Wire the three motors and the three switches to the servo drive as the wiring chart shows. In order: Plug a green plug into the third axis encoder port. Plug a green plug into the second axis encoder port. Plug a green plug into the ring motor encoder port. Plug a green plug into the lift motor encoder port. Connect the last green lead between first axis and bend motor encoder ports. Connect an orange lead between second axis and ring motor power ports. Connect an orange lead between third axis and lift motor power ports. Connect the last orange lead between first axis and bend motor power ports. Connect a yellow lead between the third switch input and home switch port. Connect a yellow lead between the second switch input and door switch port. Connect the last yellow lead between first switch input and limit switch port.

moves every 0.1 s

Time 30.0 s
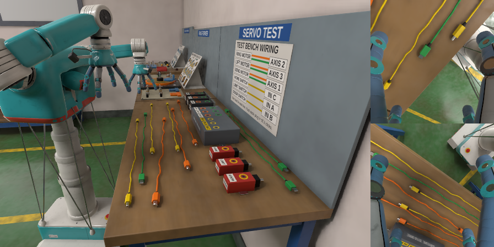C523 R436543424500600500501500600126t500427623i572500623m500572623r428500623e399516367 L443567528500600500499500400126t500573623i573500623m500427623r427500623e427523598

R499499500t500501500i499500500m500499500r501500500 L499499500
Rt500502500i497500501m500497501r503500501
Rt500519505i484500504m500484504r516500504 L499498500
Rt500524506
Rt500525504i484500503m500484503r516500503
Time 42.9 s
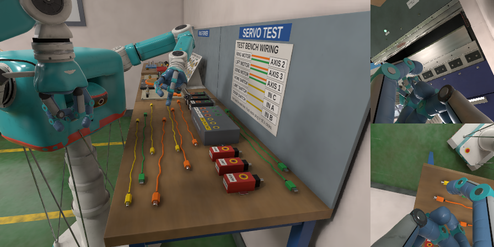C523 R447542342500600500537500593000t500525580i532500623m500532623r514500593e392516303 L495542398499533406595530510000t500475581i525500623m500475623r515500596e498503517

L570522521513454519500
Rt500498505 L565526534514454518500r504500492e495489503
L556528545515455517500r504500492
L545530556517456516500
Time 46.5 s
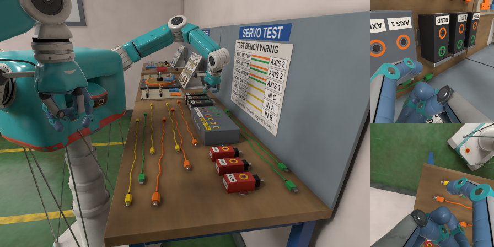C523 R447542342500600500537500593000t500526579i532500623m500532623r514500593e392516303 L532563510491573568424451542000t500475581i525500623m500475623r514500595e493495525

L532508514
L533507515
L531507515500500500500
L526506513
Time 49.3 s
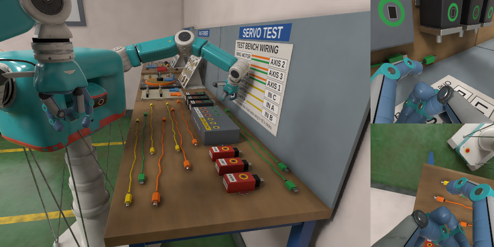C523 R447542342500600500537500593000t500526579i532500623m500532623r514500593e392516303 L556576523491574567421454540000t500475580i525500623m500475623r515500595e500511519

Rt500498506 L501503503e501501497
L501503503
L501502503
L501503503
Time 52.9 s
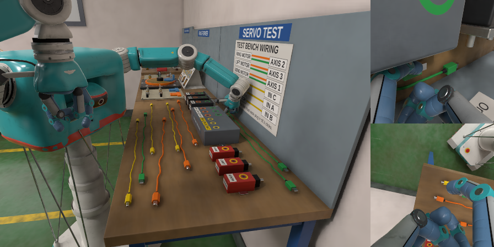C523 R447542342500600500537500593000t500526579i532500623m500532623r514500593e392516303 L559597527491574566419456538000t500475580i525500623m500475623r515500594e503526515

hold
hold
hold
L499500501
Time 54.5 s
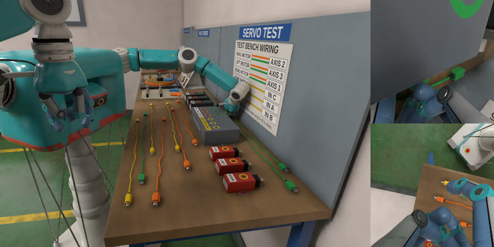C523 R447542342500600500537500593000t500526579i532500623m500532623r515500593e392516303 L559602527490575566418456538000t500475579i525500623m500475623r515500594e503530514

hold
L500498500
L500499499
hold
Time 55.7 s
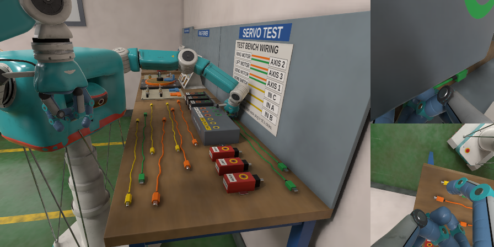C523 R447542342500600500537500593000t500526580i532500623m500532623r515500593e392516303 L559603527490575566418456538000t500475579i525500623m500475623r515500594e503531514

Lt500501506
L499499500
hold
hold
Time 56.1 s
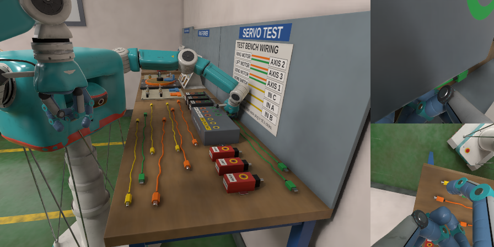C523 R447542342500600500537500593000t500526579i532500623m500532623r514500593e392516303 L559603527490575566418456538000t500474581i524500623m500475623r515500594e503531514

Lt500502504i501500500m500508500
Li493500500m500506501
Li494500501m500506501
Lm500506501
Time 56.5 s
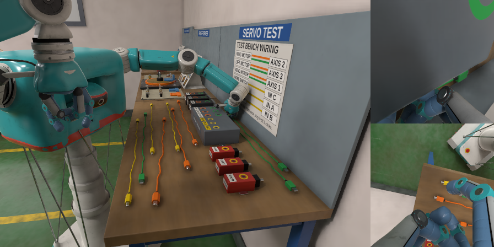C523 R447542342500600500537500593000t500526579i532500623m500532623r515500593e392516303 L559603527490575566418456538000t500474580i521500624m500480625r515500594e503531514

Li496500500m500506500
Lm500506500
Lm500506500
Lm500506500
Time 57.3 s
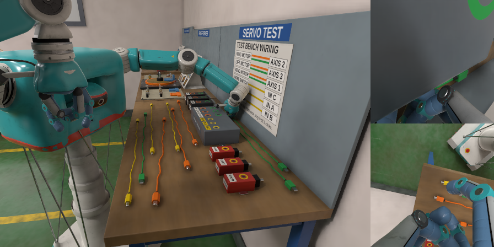C523 R447542342500600500537500593000t500526579i532500623m500532623r515500593e392516303 L559603527490575566418456538000t500475580i521500625m500482628r515500595e503531514

hold
hold
hold
L499499502
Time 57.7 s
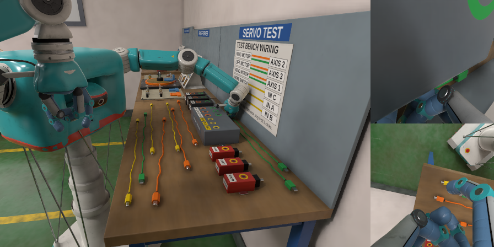C523 R447542342500600500537500593000t500526579i532500623m500532623r515500593e392516303 L559603527490575566418456538000t500475580i521500625m500482628r515500595e503531514

hold
hold
hold
hold
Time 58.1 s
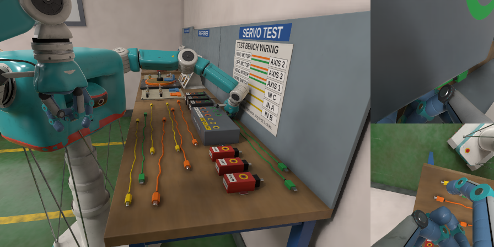C523 R447542342500600500537500593000t500526579i532500623m500532623r514500593e392516303 L559603527490575566418456538000t500475580i521500625m500482628r515500594e503531514

hold
hold
hold
hold
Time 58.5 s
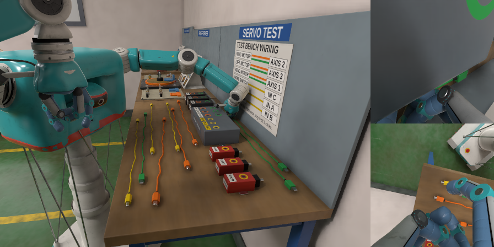C523 R447542342500600500537500593000t500526579i532500623m500532623r515500593e392516303 L559603527490575566418456538000t500475580i521500625m500482628r515500595e503531514

Li493500500m500512495
Li490500498m500514494
Li491500498
hold
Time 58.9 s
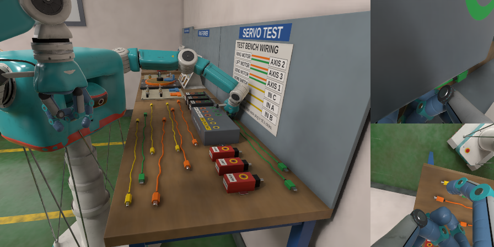C523 R447542342500600500537500593000t500526579i532500623m500532623r515500593e392516303 L559603527490575566418456538000t500475580i520500626m500483627r515500594e503531514

Lm500513495
hold
hold
hold
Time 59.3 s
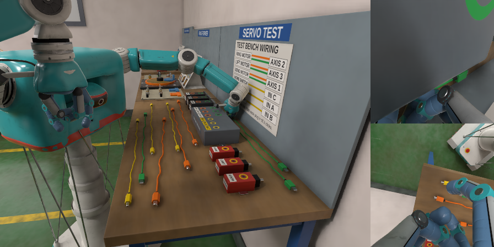C523 R447542342500600500537500593000t500526579i532500623m500532623r515500593e392516303 L559603527490575566418456538000t500475580i520500626m500483627r515500595e503531514

hold
L500497501
L500494501e501495497
L500490501
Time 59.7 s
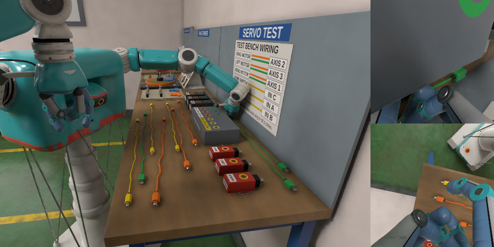C523 R447542342500600500537500593000t500526579i532500623m500532623r515500593e392516303 L559602527490575566419456538000t500475580i521500626m500483627r515500595e503530513

L499486500
L499484501
L500482501
L500481500
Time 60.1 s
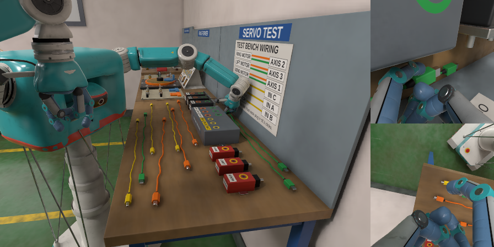C523 R447542342500600500537500593000t500526579i532500623m500532623r515500593e392516303 L559596527490575566418456538000t500475580i521500626m500483627r515500594e503525515

L499481500
L499481500
L499481500
L498481500
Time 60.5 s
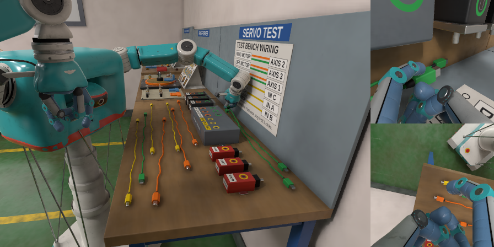C523 R447542342500600500537500593000t500526579i532500623m500532623r515500593e392516303 L559588527490575566418456538000t500475580i521500626m500483627r515500595e502520517

L498482499
L498481499
L497481499
L497482498
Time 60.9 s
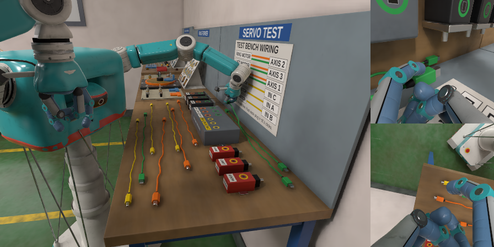C523 R447542342500600500537500593000t500526579i532500623m500532623r515500593e392516303 L558581527490575566418456538000t500475580i521500626m500483627r515500594e501516518

L496483497
L495483497e497487500
L495483497
L495484497
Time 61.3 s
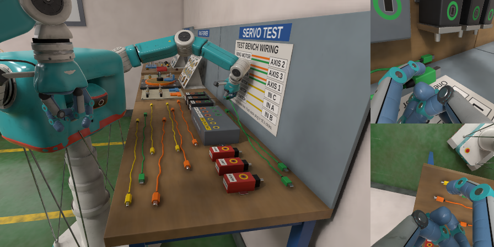C523 R447542342500600500537500593000t500526579i532500623m500532623r515500593e393516303 L557574525490575566418456538000t500475580i521500626m500483627r515500595e500510519

L496486498
L497490499
L498493499
R499499500 L499495499
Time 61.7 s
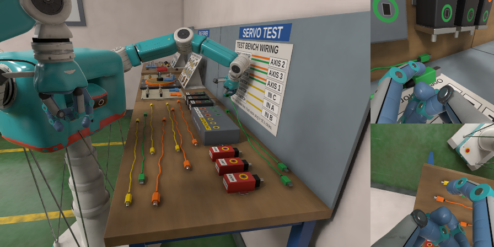C523 R447542342500600500537500593000t500526579i532500623m500532623r515500593e393516303 L556571524490575566418456538000t500475580i521500626m500483627r515500595e499508520

hold
hold
hold
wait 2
L498498500499500500500
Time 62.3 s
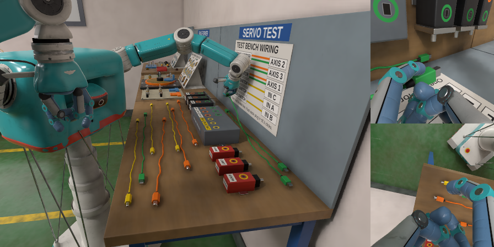C523 R447542342500600500537500593000t500526579i532500623m500532623r515500593e392516303 L556571524490575566418456538000t500475580i521500626m500483627r515500595e499508519

L498498499497500500500
L497498497494501499500
L496498495491501499500
L496498494488501499500
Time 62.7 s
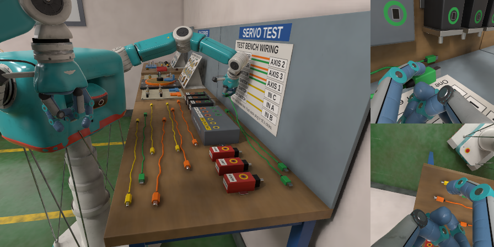C523 R447542342500600500537500593000t500526579i532500623m500532623r515500592e392516303 L555571522491581558418461543000t500475580i521500626m500483627r515500595e498506523

L495498493487501498500
L495498493486501498500
L495498493486501499500
L494499494487501499500
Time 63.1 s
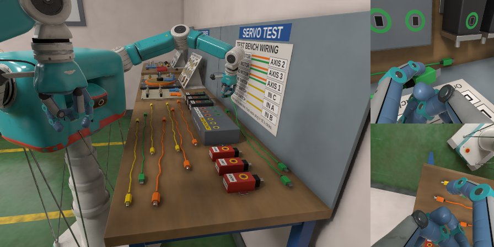C523 R447542342500600500537500593000t500526579i532500623m500532623r515500593e392516303 L553572519494592540418473551000t500475580i521500626m500483627r515500594e495504531

L494499494487501498500
L495498494486501498500
L495498494486501499500e492496517
L495499494486501499500
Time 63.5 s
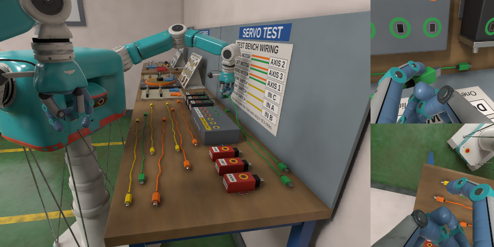C523 R447542342500600500537500593000t500526579i532500623m500532623r515500593e392516303 L551572515497598520419486557000t500475580i521500626m500483627r515500595e491503539

L495499493486501498500
L494500494487501498500
L494499494487502498500
L495499494486502499500
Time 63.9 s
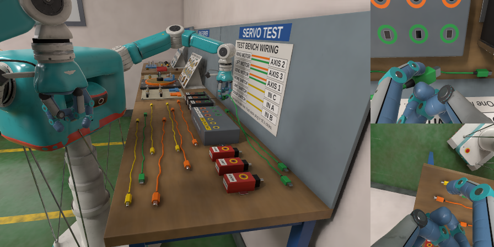C523 R447542342500600500537500593000t500526579i532500623m500532623r515500592e392516303 L549572512501600500420501560000t500475580i521500626m500483627r515500594e488503546

L495499493486501499500
L495499493487501498500
L496499493487501498500
L496499494486501499500
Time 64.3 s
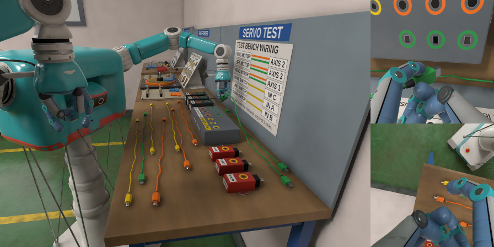C523 R447542342500600500537500593000t500526579i532500623m500532623r515500593e392516303 L548573508503598480421515560000t500475580i521500626m500483627r515500595e484505552

L495499494486501499500
L495500494486501498500
L495500494486501498500
L494500494487502499500
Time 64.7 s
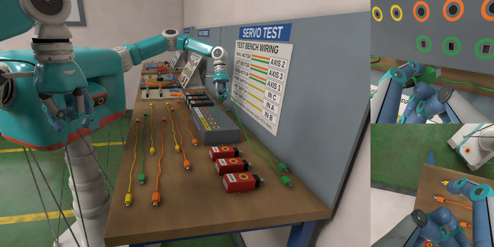C523 R447542342500600500537500593000t500526579i532500623m500532623r515500592e392516303 L546573505505591460423529556000t500475580i521500626m500483627r515500595e480508558

L494500494487502499500
L495500494486501498500
L495499493486501498500
L495499493487501499500
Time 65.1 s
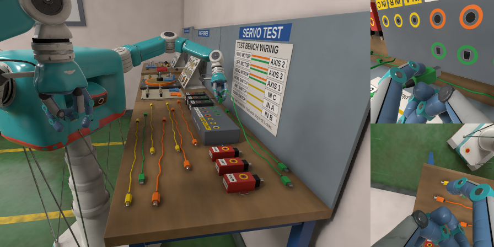C523 R447542342500600500537500593000t500526579i532500623m500532623r515500593e392516303 L544574501506581442425542551000t500475580i521500626m500483627r515500594e478511562

L495499494487501499500
L495501494486501498500
L496503494487501498500
L497507495489501499500
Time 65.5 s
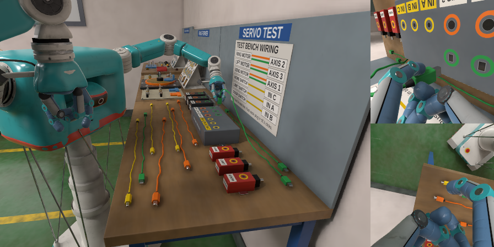C523 R447542342500600500537500593000t500526579i532500623m500532623r515500593e392516303 L542575498507568427426553543000t500475580i521500626m500483627r515500595e476514564

L498511496492501499500
L498512498495501499500
L498511500
L498507500e500508501
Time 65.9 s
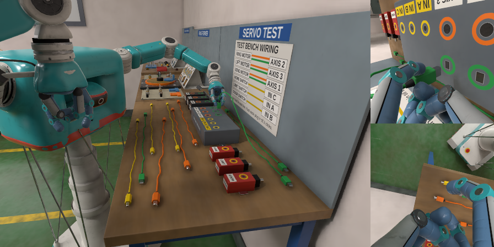C523 R447542342500600500537500593000t500526579i532500623m500532623r515500592e392516303 L542580497506563423427556540000t500475580i521500626m500483627r515500594e477518564

L499504500
L499501500
hold
L499498500
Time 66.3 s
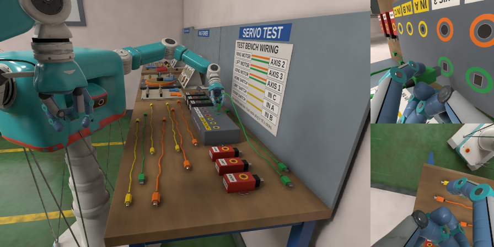C523 R447542342500600500537500593000t500526579i532500623m500532623r515500593e392516303 L541581497506564423427556540000t500475580i521500626m500483627r514500595e477519565

hold
Li494500497m500506497
Li487500496m500514494
hold
hold
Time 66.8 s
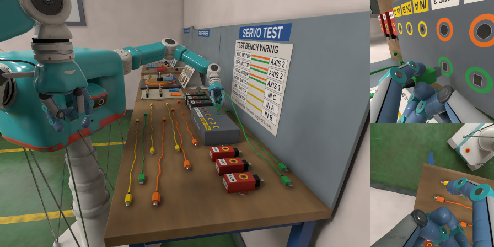C523 R447542342500600500537500593000t500526579i532500623m500532623r515500592e392516303 L541582497506564423427556540000t500475580i521500627m500484626r515500595e477519565

Li488500496
hold
hold
hold
hold
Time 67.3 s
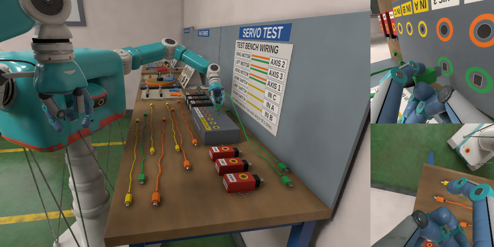C523 R447542342500600500537500593000t500526579i532500623m500532623r515500593e392516303 L542582497506564423427556540000t500475580i521500627m500484626r515500595e477519565

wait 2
L499499500
L499501499
L499502498e500506501
L499501499
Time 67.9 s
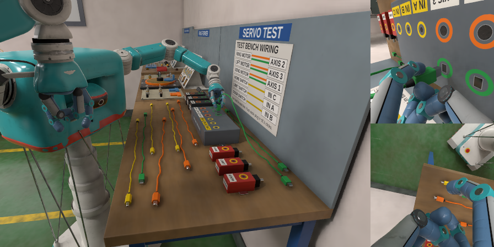C523 R447542342500600500537500593000t500526579i532500623m500532623r515500592e392516303 L541583496506564423427556540000t500475580i521500627m500484626r515500594e477521565

L499502500
L499501499
L499501499e499506502
L499501499
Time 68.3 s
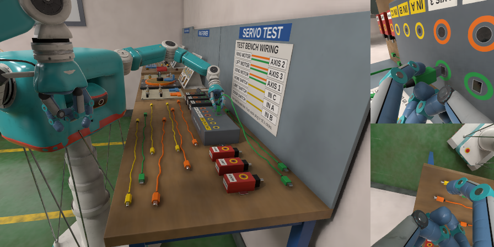C523 R447542342500600500537500593000t500526579i532500623m500532623r515500593e392516303 L541584496506564423427556540000t500475580i521500627m500484626r515500595e477522565

hold
hold
hold
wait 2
L500498501
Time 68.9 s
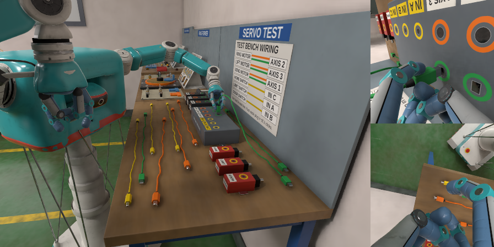C523 R447542342500600500537500593000t500526579i532500623m500532623r515500592e392516303 L541584496506564423427556540000t500475580i521500627m500484626r515500594e477523565

hold
L500499501
hold
Le499505502
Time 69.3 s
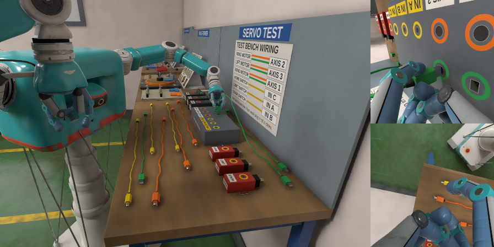C523 R447542342500600500537500593000t500526579i532500623m500532623r515500593e392516303 L542585496506564423427556540000t500475580i521500627m500484626r515500595e477523565

L499499500
L499500501
hold
L500499500e498505502
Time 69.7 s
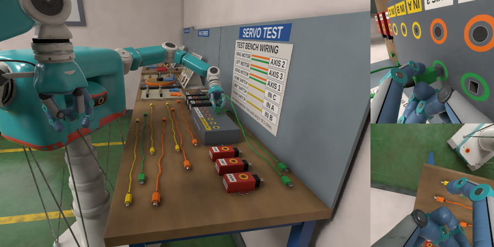C523 R447542342500600500537500593000t500526579i532500623m500532623r515500592e392515303 L542585496506564423427556540000t500475580i521500627m500484626r515500595e477525566

hold
L499500501
Le500504501
hold
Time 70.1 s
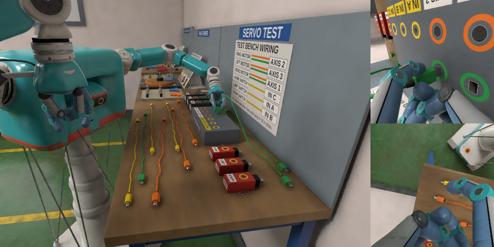C523 R447542342500600500537500593000t500526579i532500623m500532623r515500593e392516303 L542585496506564423427556540000t500475580i521500627m500484626r515500594e476527566

L500500501
hold
hold
L500500500
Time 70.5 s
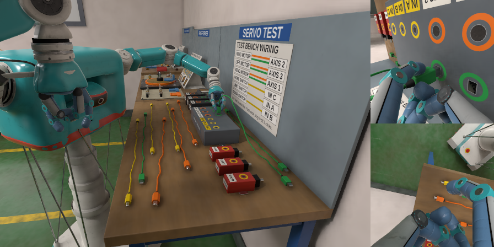C523 R447542342500600500537500593000t500526579i532500623m500532623r515500593e392516303 L542586496506564423427556540000t500475580i521500627m500484626r515500595e476527566

hold
L499499500
hold
hold
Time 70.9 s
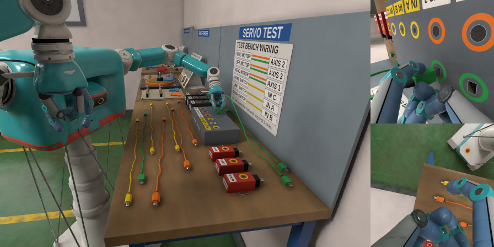C523 R447542342500600500537500593000t500526579i532500623m500532623r515500592e392516303 L542586496506564423427556540000t500475580i521500627m500484626r515500594e476527566

hold
hold
hold
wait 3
L499500500e500504502
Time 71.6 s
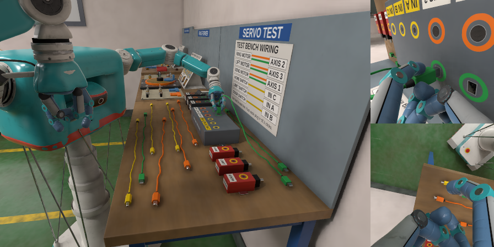C523 R447542342500600500537500593000t500526579i532500623m500532623r515500593e392516303 L542586496506564423427556540000t500475580i521500627m500484626r515500595e476527566

hold
L500501500
L500501500
L499502500
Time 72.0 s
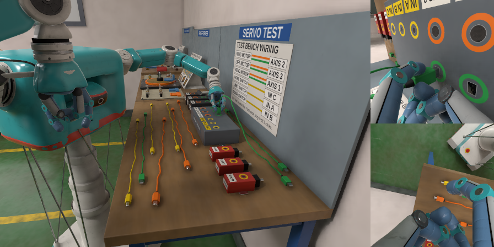C523 R447542342500600500537500593000t500526579i532500623m500532623r515500593e392516303 L542586496506563423427556540000t500475580i521500627m500484626r515500594e476529566

L499502501
hold
L499501501
hold
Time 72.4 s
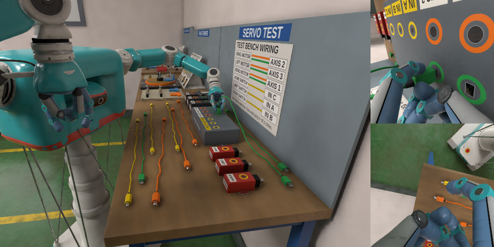C523 R447542342500600500537500593000t500526579i532500623m500532623r515500593e392516303 L542587496506563423427556540000t500475580i521500627m500484626r515500595e476529566

L499502500
hold
L499502500
hold
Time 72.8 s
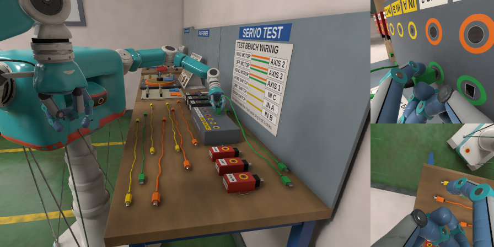C523 R447542342500600500537500593000t500526579i532500623m500532623r515500592e392516303 L542587496507563423427556540000t500475580i521500627m500484626r515500595e476529566

L499503501
L499504501
hold
L499504500
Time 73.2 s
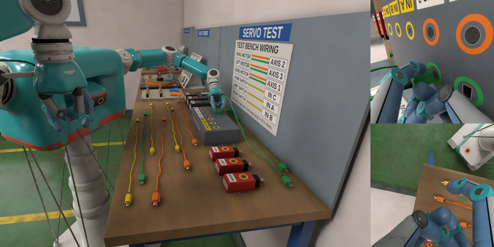C523 R447542342500600500537500593000t500526579i532500623m500532623r515500593e392516303 L542588496506563423427556540000t500475580i520500627m500484626r515500594e476529566

L499502500
L499502500
L499503500
hold
